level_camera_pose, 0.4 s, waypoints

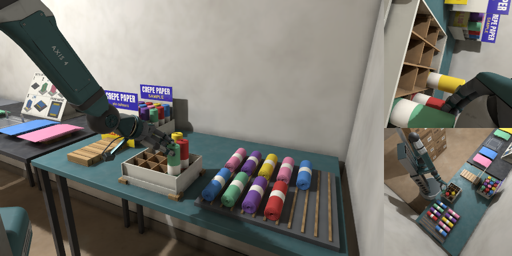R -66 300 680, 79 60 8, -9 0 100, 33, tips 14 22 124, 21 69 125, 5 71 126. Base. Camera 432, 0 32 95, 100 0 0
R484575420579560508491500600033t500500500i500500500m500500500 B500500500

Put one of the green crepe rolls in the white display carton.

R484576420579560507491500600018t501518496i500491498m500492498
